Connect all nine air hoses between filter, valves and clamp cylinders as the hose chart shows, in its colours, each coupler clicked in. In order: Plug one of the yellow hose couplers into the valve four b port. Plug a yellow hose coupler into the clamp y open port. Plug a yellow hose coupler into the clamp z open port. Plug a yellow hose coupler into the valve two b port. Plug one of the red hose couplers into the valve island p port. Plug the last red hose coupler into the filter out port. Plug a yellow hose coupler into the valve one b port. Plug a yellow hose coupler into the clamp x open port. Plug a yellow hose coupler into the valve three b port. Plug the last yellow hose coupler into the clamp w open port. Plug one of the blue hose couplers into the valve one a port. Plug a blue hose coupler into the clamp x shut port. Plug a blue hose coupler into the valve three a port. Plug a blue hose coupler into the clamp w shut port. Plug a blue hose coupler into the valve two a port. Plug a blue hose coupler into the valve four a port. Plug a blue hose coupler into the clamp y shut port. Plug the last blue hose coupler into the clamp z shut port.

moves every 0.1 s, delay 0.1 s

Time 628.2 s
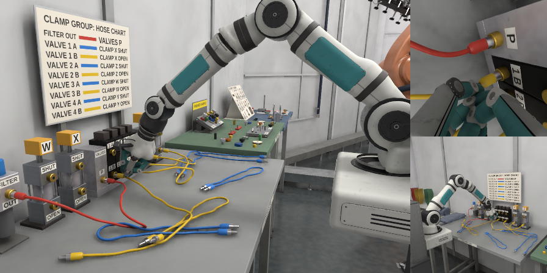C512 R436583489454587515503485599010t500499642i480507593m517523646r496509647l512504624e542469449

Rr497500499
Rt500487503r494505500
Rr495504500
Rt500489502r497502500
Rt500493502
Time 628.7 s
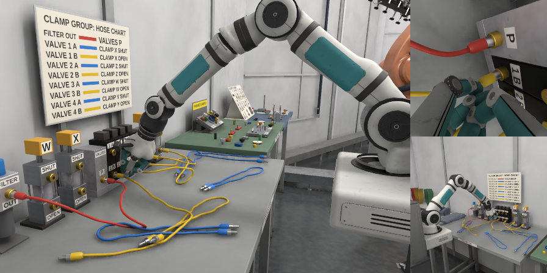C512 R436583489454587515503485599016t500495641i480507593m517523646r492512647l512504624e543469449

Rt500495502
Rt500495503
hold
Rt500494504
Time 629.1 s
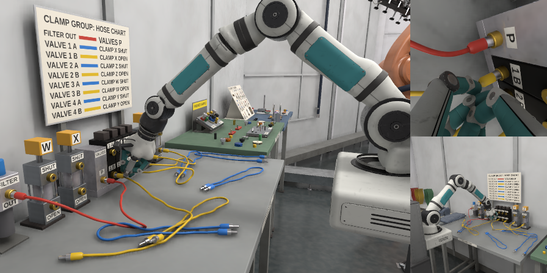C512 R436583489454587515503485599018t500493640i480507593m517523646r491513647l512504624e543469449

Rt500494504
hold
Rt500494504
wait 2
R502500499
R503501499
hold
R502501498
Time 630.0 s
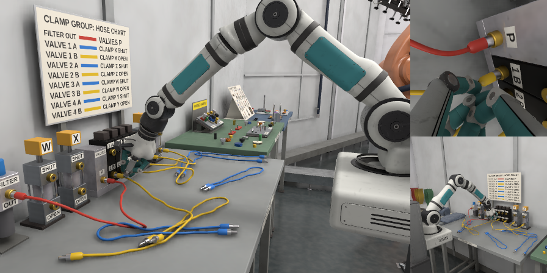C512 R436583489453587515503485599018t500493641i480507593m517523646r491513647l512504624e543469449

hold
R502501499
hold
Rt500502504r505493499
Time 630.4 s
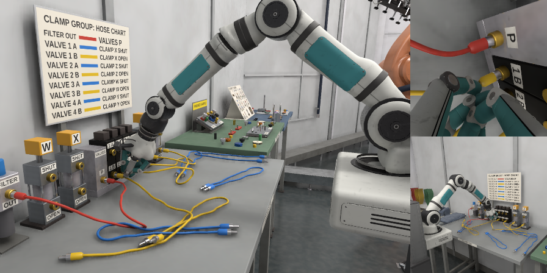C512 R436583489453587515503485599018t500493641i480507593m517523646r491513647l512504624e543469449

hold
Rt500500504r505493498
hold
hold
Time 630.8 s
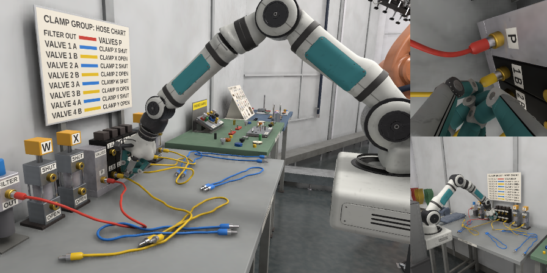C512 R436583489453587515503485599012t500497643i480507593m517523646r494508647l512504624e543469449

hold
hold
hold
hold
hold
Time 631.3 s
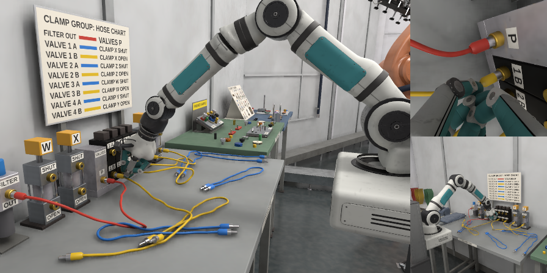C512 R436583489453587515503485599012t500497643i480507593m517523646r494508647l512504624e543469449

R503501500
R504501499
R504501499
R505501499
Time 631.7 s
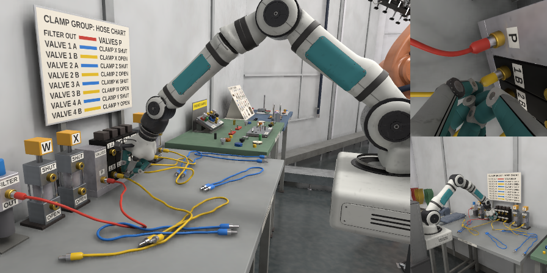C512 R437583488453587515503485599011t500497643i480507593m517523646r494508647l512504624e543468449

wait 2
Rt500498501
hold
Rt500493501m499498500r496506500
Rt500489502
Rt500490502r497504500
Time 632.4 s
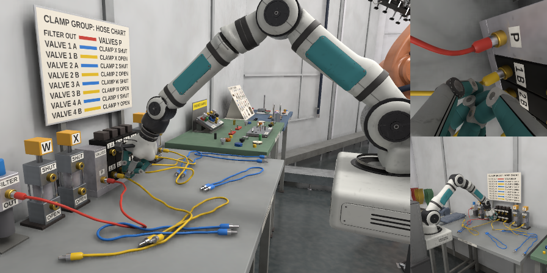C512 R437583488453587515503485599013t500496642i480507593m516523646r493510647l512504624e543468449

Rt500493502
hold
Rt500495503
hold
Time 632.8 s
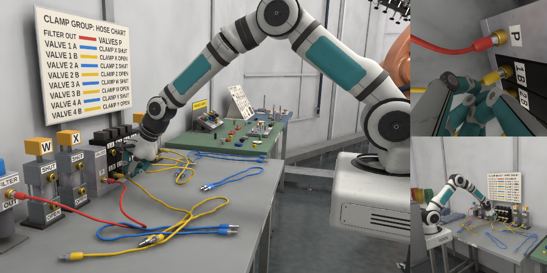C512 R437583488453587515503485599017t500492641i480507593m516521646r491513647l512504624e543468449

Rt500494503
hold
hold
R502498499
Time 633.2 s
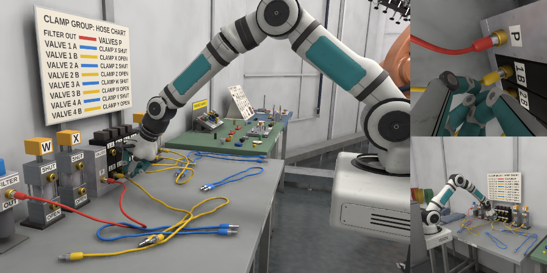C512 R437583489453587515503485599017t500492641i480507593m516521646r491513647l512504624e543468449

R503496499
R503494499
R503491499t500497503
R504486499t500499501
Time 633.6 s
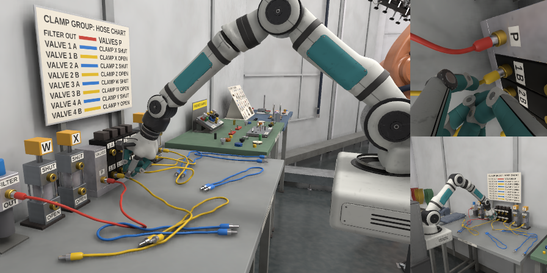C512 R438581488454587514503485599021t500487644i480507593m516521646r491513647l512504624e544467448

R505482499t500499501
R508478498
R512476497t500499501
R514476493t500499501
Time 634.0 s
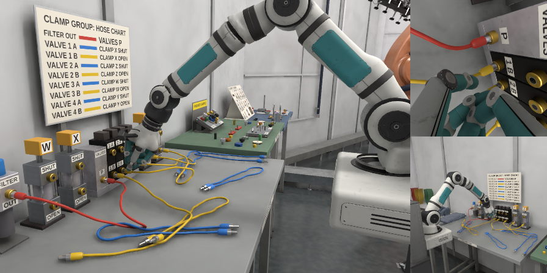C512 R441572487453587515503485599021t500486645i480507593m516521646r491513647l512504624e550461446

R513478489500499500500t500499501
R507484482500497499500t500499501
R501489475500496499500
R497495469500496500500
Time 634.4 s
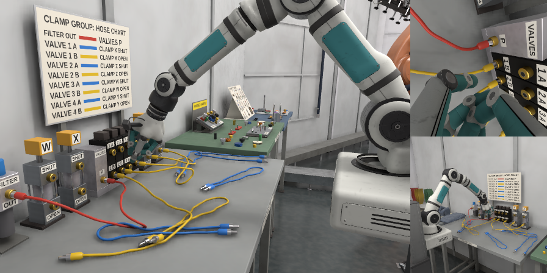C512 R444565479454588513499485599022t500484647i480507593m516521646r491513647l512504624e555456442

R494498465500495500500
R493499464500494500500
R493499464500494500500
R494499463499495500500
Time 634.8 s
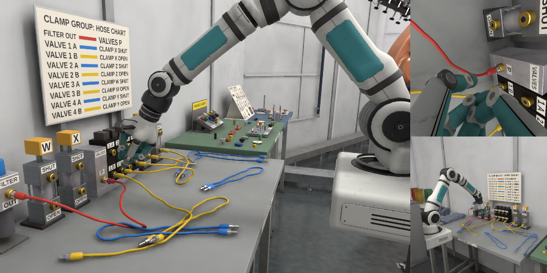C512 R441565463453588510491484598022t500484647i480507593m516521646r491513647l512504624e554456436

R495499462499495500500
R496499462500494500500
R497499462500494500500
R499499462499494500500
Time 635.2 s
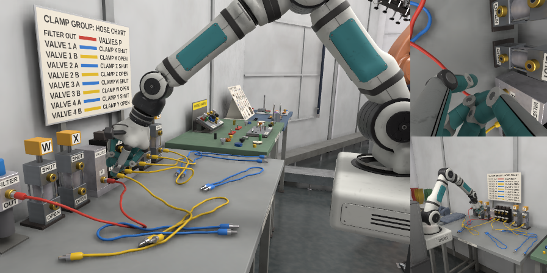C512 R438565445452588506483484597022t500484647i480507593m516521646r491513647l512504624e553455431

R500499462499494500500
R500498462500494500500
R500498462500494500500
R501501463500494500500
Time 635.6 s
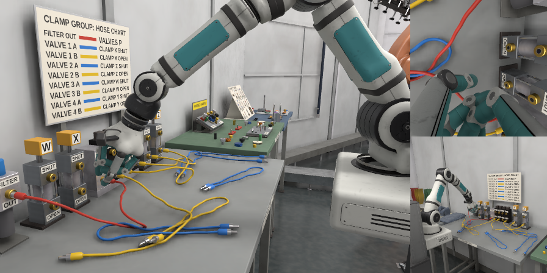C512 R437565428452588501474485595022t500484647i480507593m516521646r491513647l512504624e553455425

R502505463499495499500
R504510462499495499500
R505513463500494500500
R506518464500494500500
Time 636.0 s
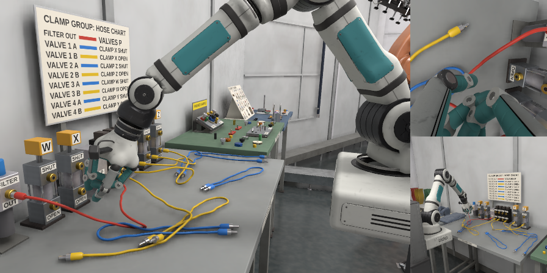C512 R438569411453588497466485593022t500484647i480507593m516521646r491513647l512504624e552456420

R505521467499495500500
R504523474499496500500
R502524481500497501500
R500522489500498501500
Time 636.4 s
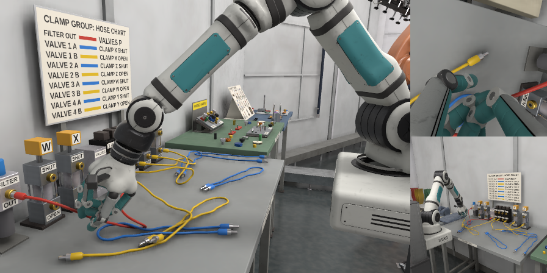C512 R439580399453588494460485591022t500484647i480507593m516521646r491513647l512504624e547461415

R499520495
R498515499
R499511500
R499507501
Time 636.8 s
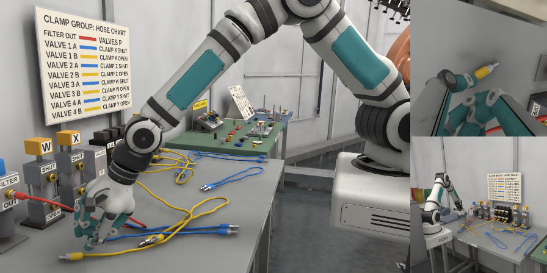C512 R438588398453588494460485590022t500484647i480507593m516521646r491513647l512504624e543465414

R499503501
hold
hold
hold
R501500500500499500500
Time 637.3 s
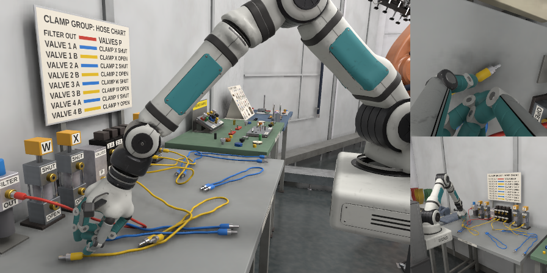C512 R437589398453588494460485590022t500484647i480507593m516521646r491513647l512504624e542465414

R501502500500498500500
R500504500500497500500
R500504500500497500500
R500504500499498500500
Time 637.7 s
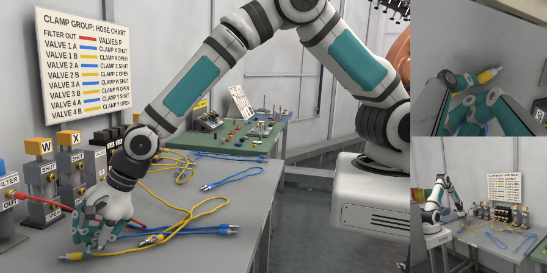C512 R437591397454588492456485589022t500484647i480507593m516521646r491513647l512504624e541467414

R500504500499498500500
R501503500500499500500
R502503501
R502502500
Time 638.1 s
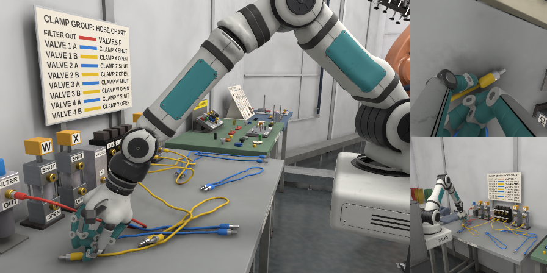C512 R437593397454588491455485588022t500484647i480507593m516521646r491513647l512504624e540468414

R501501500
Rr499501500
Rt500500499
R501500501r498502500
Rt500500498
Rt500500499r497502501
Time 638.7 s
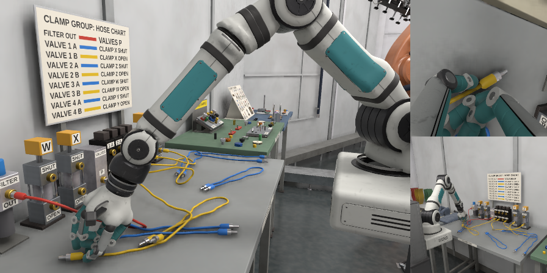C512 R437593397454588491455485588022t500485644i480507593m516521646r491513646l512504624e539468414

Rt500499501r497502502
Rt500499502r496502503
Rt500499502
Rt500500501r497501503
Rt500501500
Rt500503498r496502503
Rt500500499
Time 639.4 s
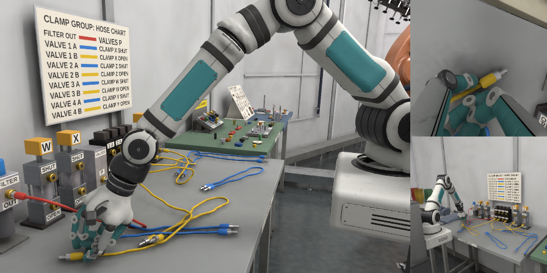C512 R437593397454588491455485588021t500486645i480507593m516521646r491512647l512504624e540468414

Rt500498501r495504502
Rr494505501
Rr494506500
hold
Rt500502498
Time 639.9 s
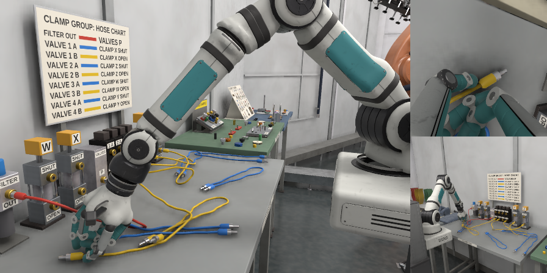C512 R437593397454588491455485588023t500484646i480507593m516521646r490514646l512504624e540468414

Rt500504496r498502502
Rr500498502
Rt500499501r504493500
Rt500496503r504493499
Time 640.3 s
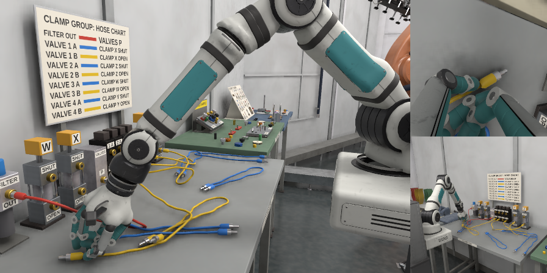C512 R437593397454588491455485588021t500488643i480507593m516521646r489515647l512504624e540468414

Rt500496503r504493499
Rt500498502
Rr499501501
Rt500501500r497504501
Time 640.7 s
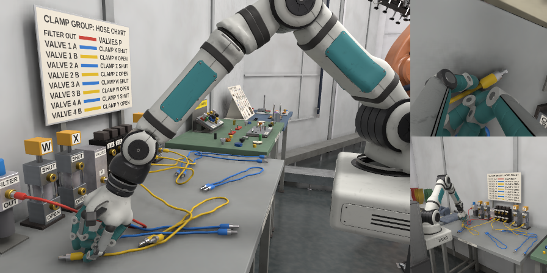C512 R437593397454588491455485588018t500485646i480507593m516521646r494508646l512504624e539468414

Rt500504496r497505501
Rr497505500
Rt500504496r495508501
Rt500501499r494509502
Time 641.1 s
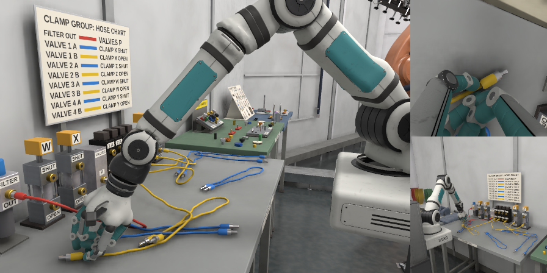C512 R437593397454588491455486588018t500489642i480507593m516521646r492512646l512504624e539468414

Rt500501498r493509503
Rr494506504
Rr496501503
Rr500495501
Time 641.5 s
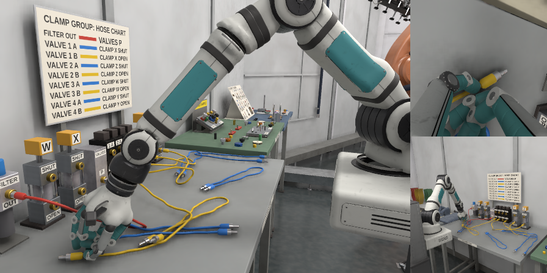C512 R437593397454588491455485588022t500490640i480507593m516521646r489517646l512504624e539468414

Rr501491500
Rr501490499
Rr501490498
Rr499494499
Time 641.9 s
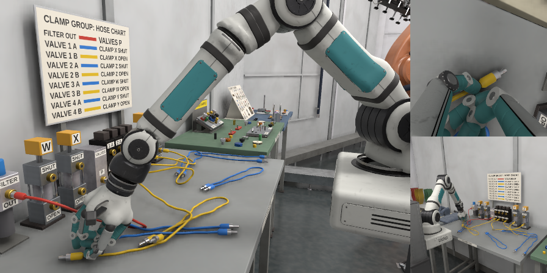C512 R437593397454588491455485588017t500490640i480507593m516521646r492510647l512504624e539468414

Rr497501500
Rt500500501r496508501
Rt500501501r499508502
Rt500509500r507500500
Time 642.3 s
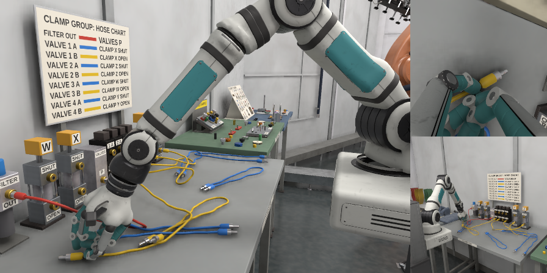C512 R437593397454588491455485588016t500490640i480507593m516521646r491509645l512504624e539468414

Rt500508500r509496499
Rt500505501r507495499
Rt500501502r505492497
Rt500499502r505488494
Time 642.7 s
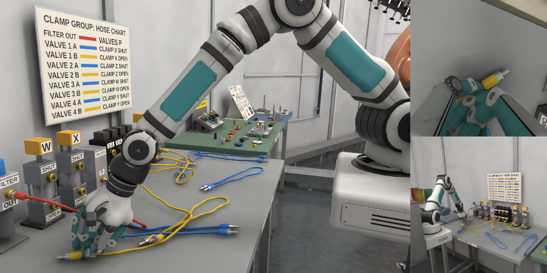C512 R437593397454588491455485588011t500497642i480507593m516521646r496510647l512504624e539468414

Rt500499502r506485491
Rr503491494
Rr501496497
Rr500499499
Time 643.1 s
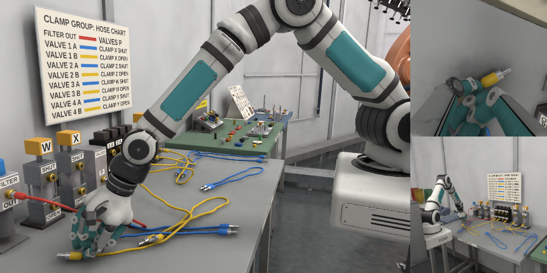C512 R437593397454588491455485588008t500495645i480507593m516521646r498504645l512504624e540468414

hold
hold
R501498500
R501496501
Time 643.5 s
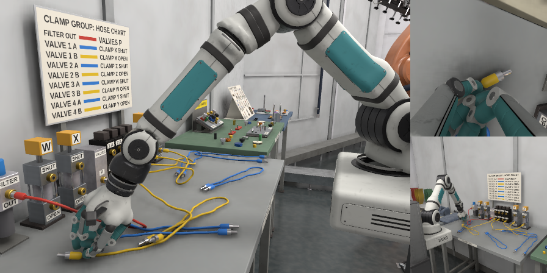C512 R437593397454588491455485588008t500495644i480507593m516521646r498505645l512504624e540468414

R501494501
R502492501t500501499
R502491500
R501491500
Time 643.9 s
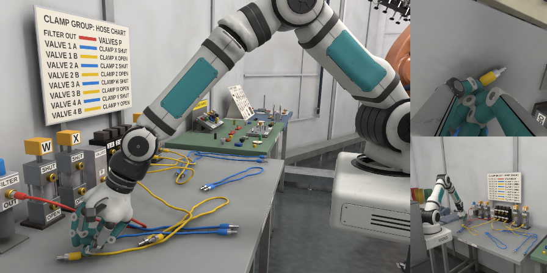C512 R437591397454588491455485588008t500495644i480507593m516521646r497505645l512504624e541466415

R501492500
R501493501
hold
hold
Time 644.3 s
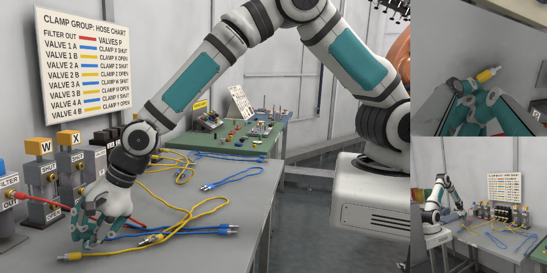C512 R437588397454588491455485588008t500495644i480507593m516521646r497505645l512504624e542465415

R501499500
hold
Rt500492501r494506501
Rt500490501
Rt500493500r494507502
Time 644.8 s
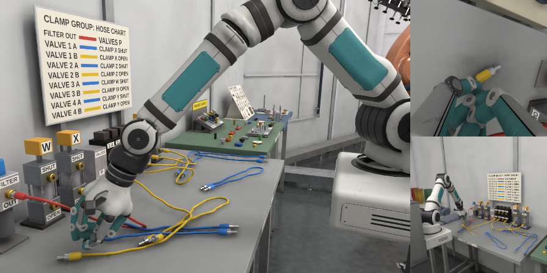C512 R437588397454588491455485588015t500489645i480507593m516521646r494508645l512504624e542465415

hold
Rr498503501
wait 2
Rt500499501
hold
